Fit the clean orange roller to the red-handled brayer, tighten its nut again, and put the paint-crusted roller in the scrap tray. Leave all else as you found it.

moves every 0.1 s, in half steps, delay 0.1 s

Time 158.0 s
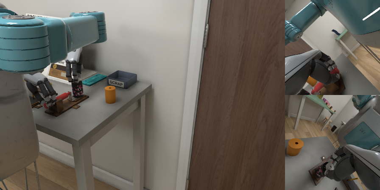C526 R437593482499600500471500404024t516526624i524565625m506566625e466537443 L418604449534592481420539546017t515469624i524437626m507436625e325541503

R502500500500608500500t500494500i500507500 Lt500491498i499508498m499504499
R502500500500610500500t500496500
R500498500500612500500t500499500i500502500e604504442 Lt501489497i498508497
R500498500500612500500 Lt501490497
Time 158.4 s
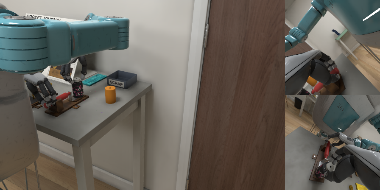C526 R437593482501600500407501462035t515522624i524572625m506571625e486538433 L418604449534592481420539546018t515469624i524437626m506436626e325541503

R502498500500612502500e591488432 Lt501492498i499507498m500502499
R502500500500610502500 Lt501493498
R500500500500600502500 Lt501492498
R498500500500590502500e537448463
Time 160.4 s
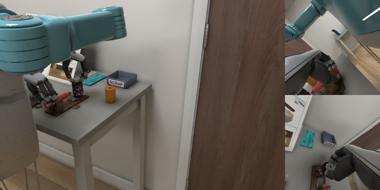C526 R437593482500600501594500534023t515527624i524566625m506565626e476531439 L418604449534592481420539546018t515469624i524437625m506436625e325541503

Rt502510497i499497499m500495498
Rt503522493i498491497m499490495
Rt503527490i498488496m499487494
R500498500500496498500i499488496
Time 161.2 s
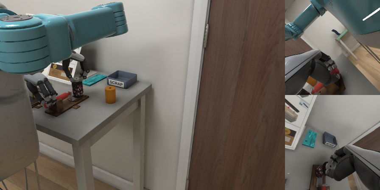C526 R437593482500600500575500566019t515530624i524565625m506563625e481528437 L418604449534592481420539546018t515469624i524437625m506436625e325541503

R502498502500392500500t501516495e577470450
R502500500500388500500m500493497
R500500500500388500500e572480439
R500500500500390502500t501515496m500494498
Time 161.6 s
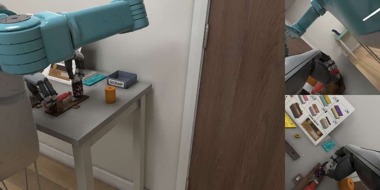C526 R437593482501600500505500600019t515530624i523565625m506563625e496523426 L418604449534592481420539546018t515469624i524437625m506436625e325541503

R500500500500398502500e541476454
R500500498500406502500t501516495m500493497e518458471
R500500498500418500500
R500500500500432502500
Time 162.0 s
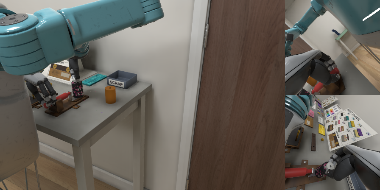C526 R437593482501600500445500583019t515530624i523565625m507563625e501515419 L418604449534592481420539546018t516469624i524437625m506436625e325541503

R500500502500442502500e498494500
R498500502500444500500e514546497
R498500500500438500500t501517495i499491498m499491497e520588496
R500500500500428500500e509610502
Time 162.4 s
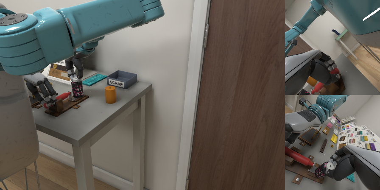C526 R437593482500600500415500553019t515530624i523565625m506563625e502522419 L418604449534592481420539546018t516469624i524437625m506436625e325541503

R502500500500418500500
R502500500500406500500
R500500500502396500500t501515496i499492498m500493497
R498500500502390500500t501513496i499493498m500494497
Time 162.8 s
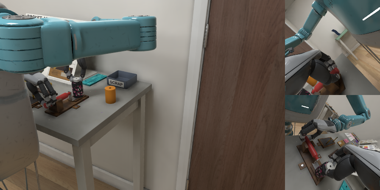C526 R437593482499600500401499487019t515530624i523565625m506563625e496537425 L418604449534592481420539546018t516469624i524437625m506436625e325541503

R498500498502388500500t500512497
R498502498500388498500t500511497i500494498m500495498e400494566
R500500500502388498500
R500500500501388496500t501513496
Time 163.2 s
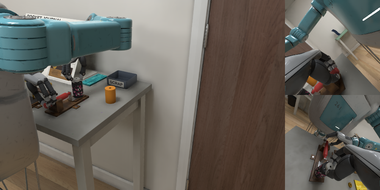C526 R437593482498600500432499427019t514529624i524564625m506563625e477537438 L418604449534592481420539546018t516469624i524437625m506436625e325541503

R500500500501390496500t501511497i499496499m500496499
R500500500501406496500t500505499i499498500m500498500e425484523
R500500500501428496500t500499500i500501500m500501500
R502500502501474496500i500501500
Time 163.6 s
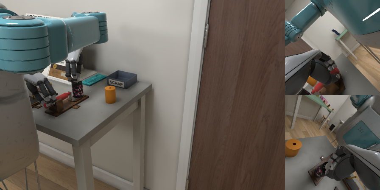C526 R437593482498600500492499400021t515528624i524565625m506563625e462535444 L418604449534592481420539546018t516469624i524437625m506436625e325541503

R502502502502524498500t499499500i500502500m500502500
R504502501502568498500t499499500i500503500m500503500
R502500502502594498500t500496500i500505500m500505500e573506477
R502500502500606498500t501494500m500507500
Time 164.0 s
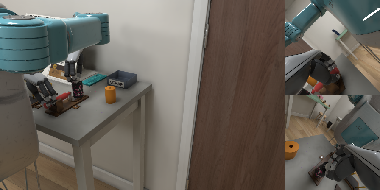C526 R437593482500600500447500415029t514524624i524569625m506567625e470537442 L418604449534592481420539546018t516469624i524437625m506436625e325541503

R502500502500610500500e604506452
R502500500500612500500t500498500
R502500500500612500500i500501500e602498434
R500500500500612502500t500501500
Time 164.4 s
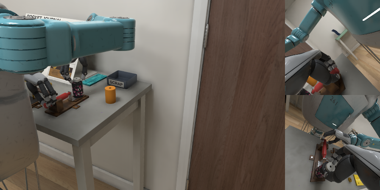C526 R437593482501600500402501478035t515521624i524571625m506572625e490538431 L418604449534592481420539546018t516469624i524437625m506436625e325541503

R500500500500612502500e581480432
R500500500500602502500
R500498500502592502500e542448458
R500498500502584502500
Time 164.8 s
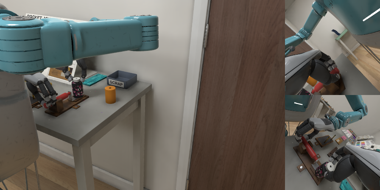C526 R437593482501600500409501541035t515522624i524572625m506572625e502531419 L418604449534592481420539546018t516469624i524437625m506436625e325541503

R500498498500576502500
R500502498498570502500e508472490
R500500498500570500500e505514495
R500500500500576500500
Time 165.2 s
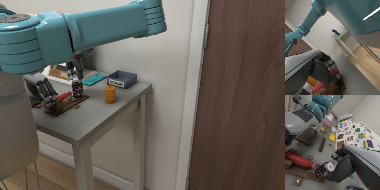C526 R437593482500600499441501581035t515522624i524572625m506572625e504526417 L418604449534592481420539546018t516469624i524437625m506436625e325541503

R500498502502584500500
R499498504502592502500
R498500502500602502500
R498500502500610500500
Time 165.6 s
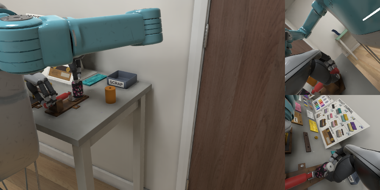C526 R437593482499600500512500599035t515522624i524572625m506572625e500532421 L418604449534592481420539546018t516469624i524437625m506436625e325541503

R498500502500612498500e427520566
R500500500500612498500t500505500i500496500m500495500
R500502498500612498500e415506558
R500502498498602498500t500505500i500496500m500495500e417478552
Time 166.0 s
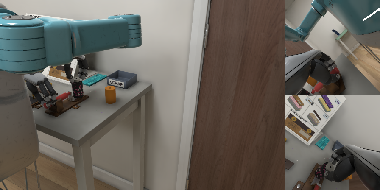C526 R437593482499600501573501568028t515525624i524569625m506568625e485536434 L418604449534592481420539546018t516469624i524437625m506436625e325541503

R500500500498582498500t500504500i500496500m500495500e429462541
R500498500500556498500t500501500i500496500e452470525
R500498500500526498500t501502499i500501500m500499499
Rt502513497i499497499m500495498
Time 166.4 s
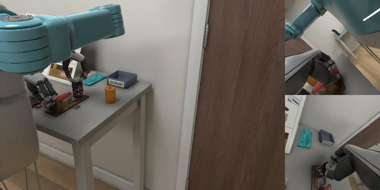C526 R437593482500600500595500531023t515527624i524566625m506565625e475530440 L418604449534592481420539546018t516469624i524437625m506436625e325541503

Rt503524492i499492497m500490495
R500500500500500500500t503529489i498487496m499487494
Rt502525491i499490497
R500500500500498500500t501517494i499493498m500490496
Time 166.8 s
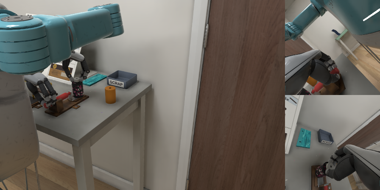C526 R437593482500600500595500531018t515531624i523564624m505564625e475530440 L418604449534592481420539546018t515469624i524437625m506436625e325541503

R500500500500478500500t501517495
R500500502500454500500t501516496i499494499m500491497
R502500502500426500500t500515496m500492497e550472474
R502500502500404500500
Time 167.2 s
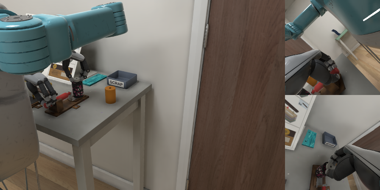C526 R437593482500600500576500565019t515529624i523563625m506564625e481528437 L418604449534592481420539546018t515469624i524437625m506436625e325541503

R500500500500392500500t501517494
R500500500500390500500e581476441
R500500500500388500500 Lt500490497i498508498
R500500500500390500500t500516495i500495498e562478441
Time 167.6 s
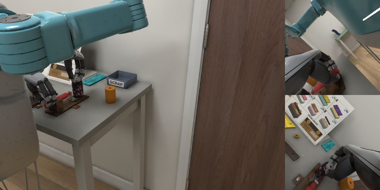C526 R437593482500600500517500599019t515529624i523564625m507564625e496523426 L418604449534592481420539546018t515469624i524437625m506436625e325541503

R502500500500398502500
R500500500498406502500e524464468
R500500500498416502500t500518495i499494499m499491497e499448488
R500500500500430502500t500519494i498493498m499490496
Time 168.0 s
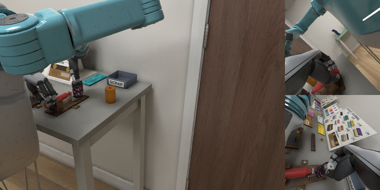C526 R437593482500600499451501587019t515530624i524564625m506564625e501515419 L418604449534592481420539546018t515469624i523437626m506436625e325541503

R500500502502442502500t501519494e498494500
R501500504502446500500t501516495m500490497e514544497
R500500502500440500500i499494498m500491497e520584496
R500500502500428500500t500517495i499493498e511608502
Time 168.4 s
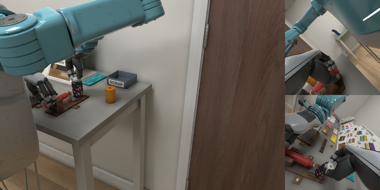C526 R437593482500600500420500560019t516530624i523564625m506564625e502521419 L418604449534592481420539546018t515469624i523437626m506436625e325541503

R502500500500418500500t499516495e491600514
R502502500500406500500i500494498
R500502500500396500500
R500500500500390500500e424518564
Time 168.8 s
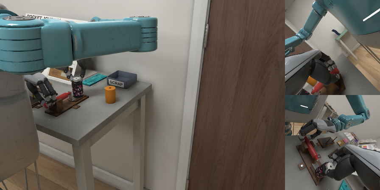C526 R437593482499600501400499499019t515530624i524564624m506564625e497537425 L418604449534592481420539546018t515469624i523437626m506436625e325541503

R500500500500388498500
R498500500500388498500
R498502498500388498500
R500502498499388496500e394486549
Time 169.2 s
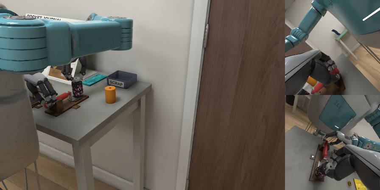C526 R437593482498600501438500422019t515530624i524563624m506564625e478538438 L418604449534592480420539546018t515469624i523437626m506436625e325541503

R500500498501388496500t499514496i499495499m500492497
R500500498499402496500t499506499i499498500m500497499
R500500498499424496500t500500499i500501500m500501500
R500500498499470496500t500499500
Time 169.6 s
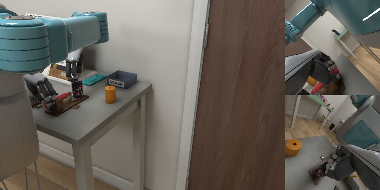C526 R437593482498600500491500400021t515528624i524564625m506564625e462536444 L418604449534592481420539546018t515469624i523437626m506436625e325541503

R500500498499518496500i500502500m500502500
R502502500500564498500t499499500i500503500m500503500e539502489
R502502500500592500500t500498500i500504500m500504500
R502500500500606500500t500495500i500506500m500505500
